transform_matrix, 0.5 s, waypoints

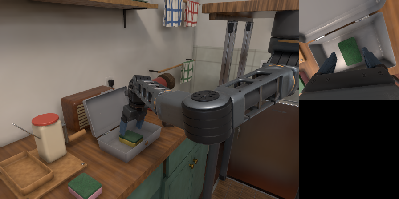R 514 -511 74, -1 -29 -96, -98 19 -5, 80. Camera 1068 -10 501, -76 -54 -36, -59 81 0
matrix: -0.198 -0.980 -0.007 0.514 -0.939 0.192 -0.285 -0.511 0.281 -0.050 -0.958 0.074; gripper: 0.080

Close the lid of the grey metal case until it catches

matrix: -0.528 -0.849 -0.020 0.514 -0.817 0.515 -0.259 -0.529 0.230 -0.120 -0.966 0.139; gripper: 0.053
